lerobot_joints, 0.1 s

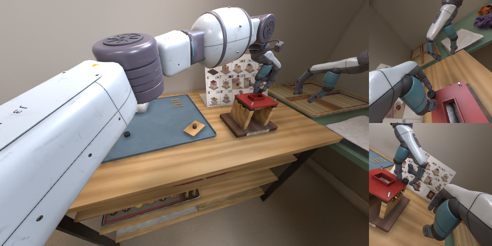R joints 138 89 -87 101 90 -61 7, 704 -590 166, 11 5 -99, 99 11 11, 45, tips 22 25 153, 29 90 155, 6 91 154. L joints 136 -13 -86 51 101 -61 -8, 781 -430 169, 0 0 -100, -31 95 0, 17, tips 21 -32 153, 23 -85 155, 9 -55 90. Torso joints 284. Camera 262 -9 405, 78 -8 -62, -11 -99 0
{"right_j1.pos": 137.5, "right_j2.pos": 88.7, "right_j3.pos": -87.0, "right_j4.pos": 100.5, "right_j5.pos": 90.3, "right_j6.pos": -61.0, "right_j7.pos": 6.7, "right_grip.pos": 38, "right_thumb_x.pos": 21.7, "right_thumb_y.pos": 24.8, "right_thumb_z.pos": 152.8, "right_index_x.pos": 29.5, "right_index_y.pos": 90.4, "right_index_z.pos": 154.6, "right_middle_x.pos": 6.0, "right_middle_y.pos": 90.9, "right_middle_z.pos": 154.2, "left_j1.pos": 135.8, "left_j2.pos": -13.2, "left_j3.pos": -86.1, "left_j4.pos": 51.2, "left_j5.pos": 100.9, "left_j6.pos": -60.7, "left_j7.pos": -7.6, "left_grip.pos": 15, "left_thumb_x.pos": 21.1, "left_thumb_y.pos": -32.0, "left_thumb_z.pos": 152.8, "left_index_x.pos": 23.4, "left_index_y.pos": -85.0, "left_index_z.pos": 154.9, "left_middle_x.pos": 8.5, "left_middle_y.pos": -54.5, "left_middle_z.pos": 89.8, "t1.pos": 284.5}

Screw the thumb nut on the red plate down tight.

{"right_j1.pos": 137.5, "right_j2.pos": 88.7, "right_j3.pos": -87.0, "right_j4.pos": 100.5, "right_j5.pos": 90.3, "right_j6.pos": -61.0, "right_j7.pos": 6.7, "right_grip.pos": 38, "right_thumb_x.pos": 21.9, "right_thumb_y.pos": 24.0, "right_thumb_z.pos": 152.9, "right_index_x.pos": 29.4, "right_index_y.pos": 90.4, "right_index_z.pos": 154.7, "right_middle_x.pos": 6.0, "right_middle_y.pos": 90.8, "right_middle_z.pos": 154.3, "left_j1.pos": 135.8, "left_j2.pos": -13.2, "left_j3.pos": -86.1, "left_j4.pos": 51.2, "left_j5.pos": 100.9, "left_j6.pos": -60.7, "left_j7.pos": -7.6, "left_grip.pos": 15, "left_thumb_x.pos": 21.5, "left_thumb_y.pos": -33.3, "left_thumb_z.pos": 153.2, "left_index_x.pos": 23.0, "left_index_y.pos": -84.5, "left_index_z.pos": 155.2, "left_middle_x.pos": 8.5, "left_middle_y.pos": -54.3, "left_middle_z.pos": 92.4, "t1.pos": 284.5}
